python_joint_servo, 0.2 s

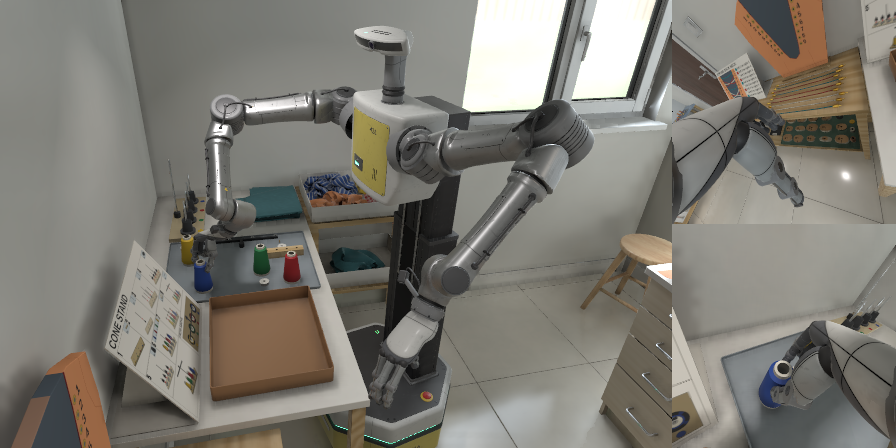R joints 87 31 -108 91 -128 77 -18, 637 -117 93, 30 15 -94, 46 -89 0, 23, tips 14 23 134, 16 77 135, 7 47 76, -11 43 68. L joints 35 122 -77 111 -113 15 -124, 378 619 213, 0 0 -100, -92 -40 0, 104, tips 9 10 133, 25 -112 135, 6 -113 135, -11 -113 131. Torso joints 770. Base. Camera 784 1188 948, -37 -79 -49, -91 42 2
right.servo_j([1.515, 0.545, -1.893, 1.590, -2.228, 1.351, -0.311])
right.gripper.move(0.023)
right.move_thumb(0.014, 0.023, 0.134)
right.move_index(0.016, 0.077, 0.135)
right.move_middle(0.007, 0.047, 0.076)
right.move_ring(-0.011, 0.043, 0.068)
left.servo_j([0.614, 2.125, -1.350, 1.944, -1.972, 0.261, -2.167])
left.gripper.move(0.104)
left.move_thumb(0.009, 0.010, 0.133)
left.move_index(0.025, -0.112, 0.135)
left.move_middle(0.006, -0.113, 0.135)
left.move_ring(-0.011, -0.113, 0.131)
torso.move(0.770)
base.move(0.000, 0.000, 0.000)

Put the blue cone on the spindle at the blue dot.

right.gripper.move(0.008)
right.move_thumb(0.015, 0.035, 0.132)
right.move_index(0.017, 0.064, 0.133)
right.move_middle(0.007, 0.047, 0.073)
right.move_ring(-0.011, 0.043, 0.066)
